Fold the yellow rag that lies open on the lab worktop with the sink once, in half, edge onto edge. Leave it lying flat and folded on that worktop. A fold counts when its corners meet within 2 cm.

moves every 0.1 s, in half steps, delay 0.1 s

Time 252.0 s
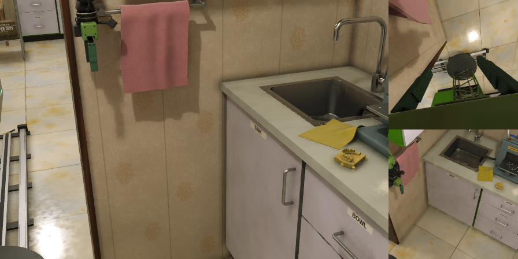C524 R409610639500600500532500405104e371438625

hold
B500496500
B500486500
B500473500
B500461500
B500451501
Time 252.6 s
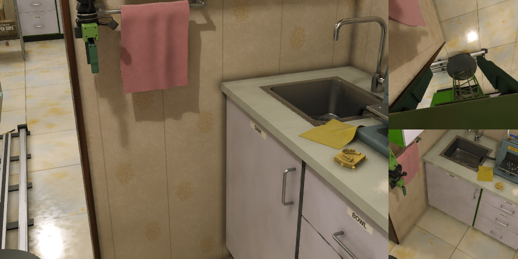C524 R410610634500600500531500405104e373438620

B500445501
B500443500
B500445500
B500450501
B500457501
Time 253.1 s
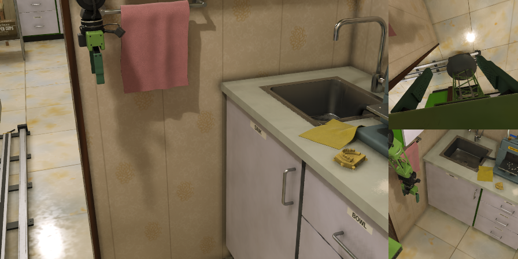C524 R420610606500600500532500405104e382438593

B500468500
B500481500
hold
hold
hold
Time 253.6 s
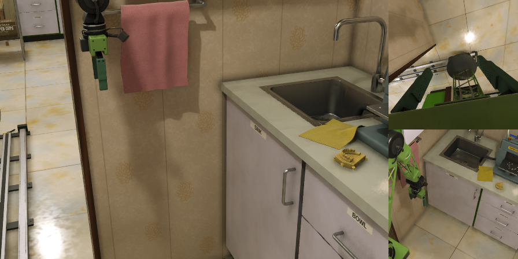C524 R424610592500600500532500405104e387438578

hold
hold
hold
R524504499500504500500
R550506498500510500494
R574510496500514500500
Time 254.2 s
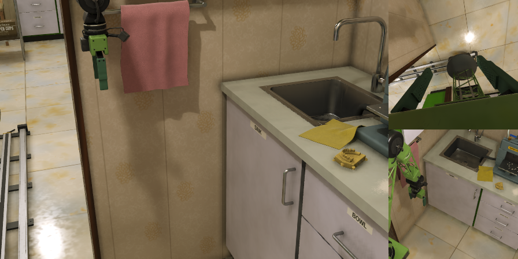C524 R425610593500600500531500405104e388439579

R587512497500518500491
R600514495500520500500
R609514495500522500495
R612514493501522498500
R613516496499522497496
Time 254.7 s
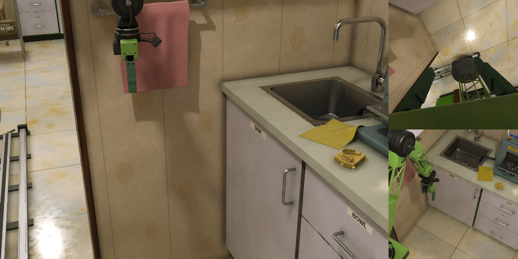C524 R450613591499600500514500401087e403446578

R613514496498522499500
R613512496501522498495
R612514493501524498500
R611516495501524498495
R613516496500522500500
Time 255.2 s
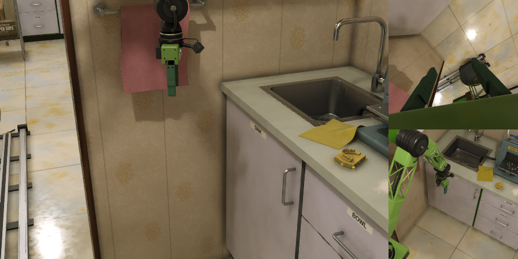C524 R481617590500600500492500400078e421456576

R613514496500522500496
R611514495499522497500
R611516495499522497495
R611516495501522498500
R613516496501522498495
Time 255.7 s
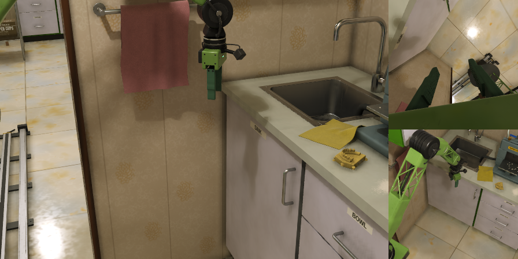C524 R509621588499600500473500404067e438470575

R611516495501522498500
R613518496501522498496
R613518496499522497500
R611518495499522497500
R611518495501522498500
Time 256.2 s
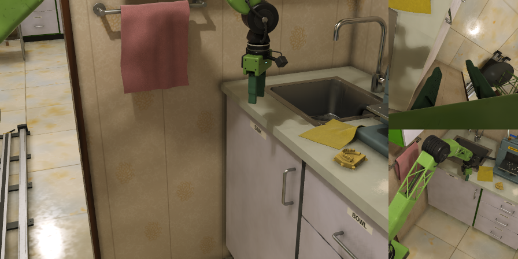C524 R542626587499600500452500412055e455487574

R611520495501522498500
R611522495500522500500
R608522496500522500500
R600524495501520498500
R587522497499518497500
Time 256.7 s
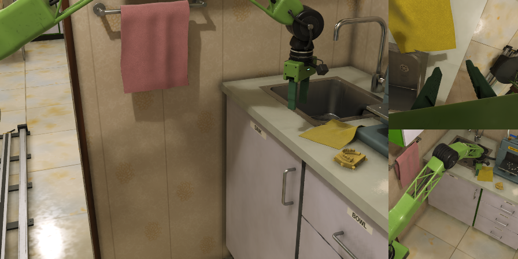C524 R572631585499600500435499424055e472512573

R567520498499514497500
R548518499501510498500
R526506499
hold
hold
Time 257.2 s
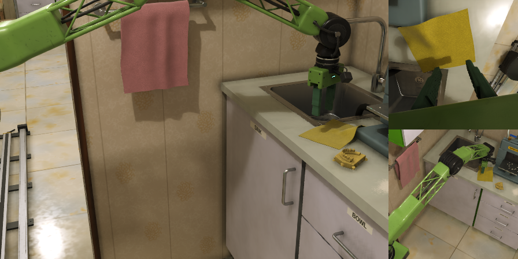C524 R588635584499600500426500432055e482530572

hold
R500502500
hold
R510504497
R528510494
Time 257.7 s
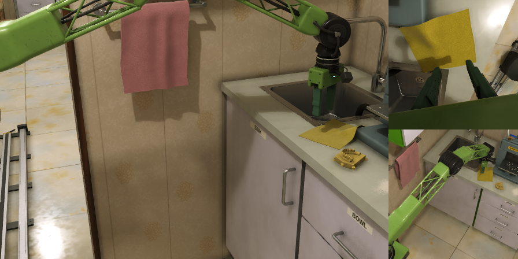C524 R589635584500600500426500432055e482530572

R542524490
R544540491
R535550492
R521554495
R510546497
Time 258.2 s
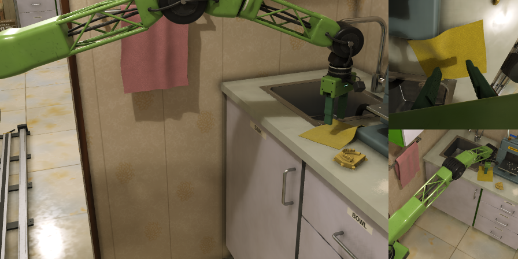C524 R597641582500600500426500432055e488547571

R503532499
R500524500
R500520500
R500516500500502500490
R500510500
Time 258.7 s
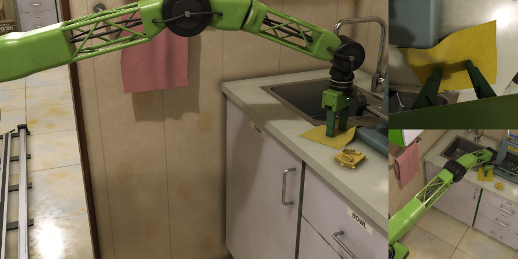C524 R599652582500600500426500432054e490554571

R500512500500500500490
R499510502500500500490
R499512502500500500490
R500510500500500500490
R498512499500500500490
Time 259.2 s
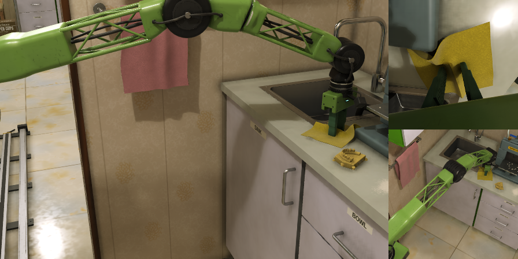C524 R599653582500600500426500433031e490554571

R500512500500500500490
R500512500500500500490
R500512500500500500493
R500512500500500500495
hold
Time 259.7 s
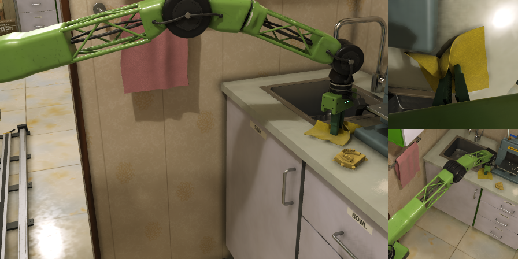C524 R599654582500600500426500433005e490554571

R499508502500500500495
hold
hold
hold
hold
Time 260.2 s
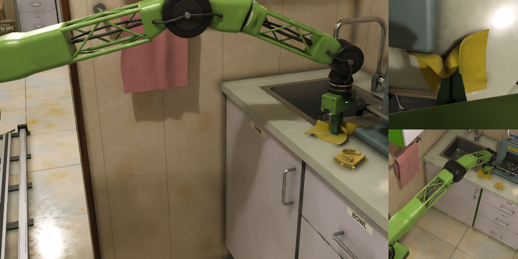C524 R599654582500600500426500433002e490554571

hold
hold
R497502497
R494498493
R487494489
R482492485
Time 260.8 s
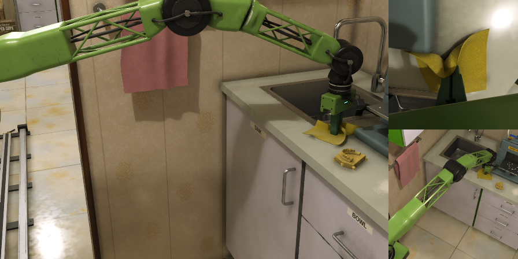C524 R598654581500600500426500433002e489553571

R480490484
R483488483
R486476486
R491462490
R497450497
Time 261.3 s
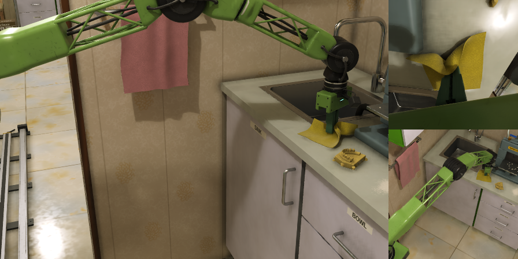C524 R594649577500600500426500433002e487544568

R500446500503500499500
R500450500506500496500
R500452500507500494500
R500466500507500494500
R503478503507500494500
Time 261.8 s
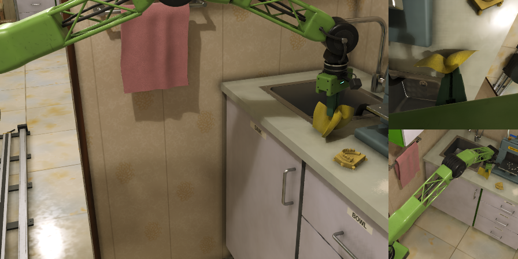C524 R593636576504600504426505433002e483533567

hold
R500498500501500498500
hold
hold
hold
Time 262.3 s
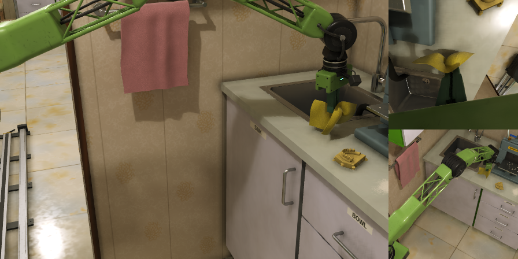C524 R594634577506600506426509433002e482530566

hold
R499500502
hold
R501500503
hold
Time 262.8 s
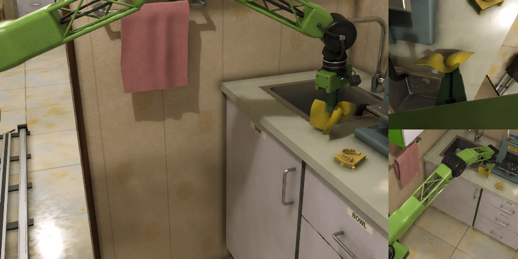C524 R594634577506600506426509433002e482530566

hold
hold
hold
hold
hold
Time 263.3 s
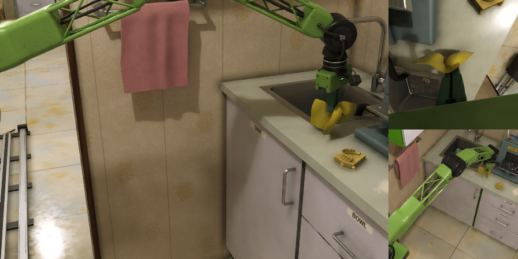C524 R594634577506600506426509433002e482530566

hold
hold
R487500501497500503500
R474500505496500505500
R467500509493500506500
R467504507493500506500
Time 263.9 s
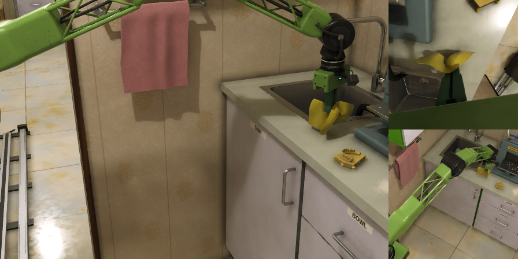C524 R592634577505600505426507433002e481528567

R476514506495506507500
R490522503496512505500
R504528506499522504500
R511528511499530502500
R512526509500528500500
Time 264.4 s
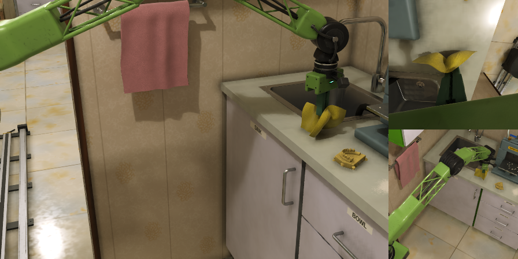C524 R587638579500600500420500440002e481529570

R508524507501518498500
R503514503501508498500
hold
hold
hold
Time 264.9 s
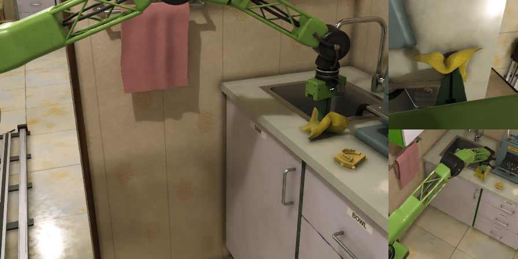C524 R588643581500600500412500452002e483533570

hold
hold
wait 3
R502514501
R502528501
R500536500
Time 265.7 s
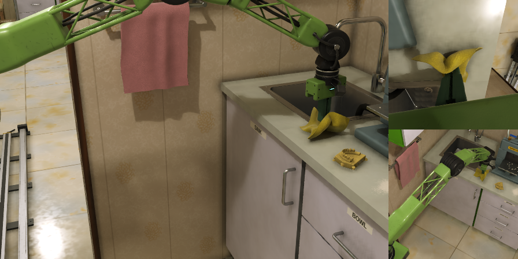C524 R588644581500600500412500452002e483534571

R498532499500502500500
R500528500
R500528500
R500522500
R500514500
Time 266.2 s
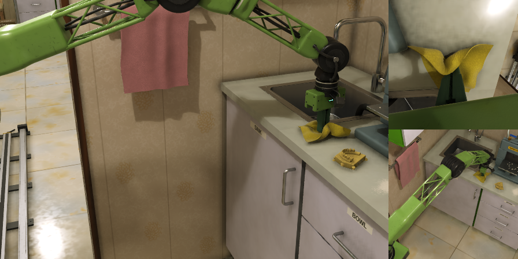C524 R588652581500600500412500453002e485538571

R500510500
hold
hold
R500504500499500502510
R500502500499500502522
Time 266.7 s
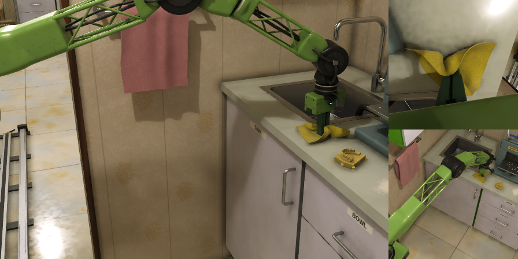C524 R588654581500600500412501453002e485539571

R500500500
R500502500498500499523
R502504501
R502504501500500500516
R500504500
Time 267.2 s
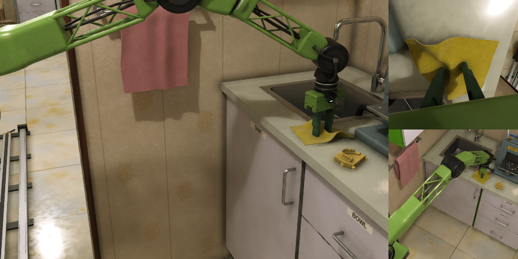C524 R588652581500600500412500453035e485538571

R500504500499500502513
R500504500
R500504500498500499506
hold
R500506500499500502500
